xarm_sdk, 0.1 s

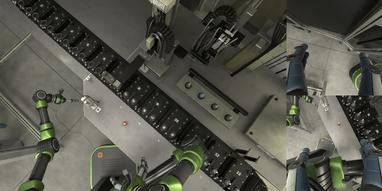R 208 -255 1327, 34 19 -92, 40 -92 -4, 126, tips 0 -75 146, 12 74 147, -12 74 147. L 676 251 742, 35 -24 -90, -58 -82 -1, 126, tips 0 75 145, 12 -74 147, -12 -74 147. Camera 369 -331 2085, 20 -1 -98, -7 -100 -1
right.set_servo_cartesian([208.3, -255.3, 1326.9, -177.2, -23.0, 22.2])
right.set_gripper_position(850)
right.move_thumb(0.0, -74.8, 145.6)
right.move_index(11.5, 73.6, 146.7)
right.move_middle(-11.5, 73.6, 146.7)
left.set_servo_cartesian([676.3, 251.4, 741.8, -179.7, -25.2, -35.3])
left.set_gripper_position(850)
left.move_thumb(0.0, 75.2, 145.4)
left.move_index(11.5, -74.1, 146.5)
left.move_middle(-11.5, -74.1, 146.5)

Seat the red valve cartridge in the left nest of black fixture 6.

right.set_servo_cartesian([208.0, -255.1, 1355.3, -177.3, -23.0, 22.3])
left.set_servo_cartesian([676.8, 250.9, 770.6, -179.7, -25.3, -35.2])
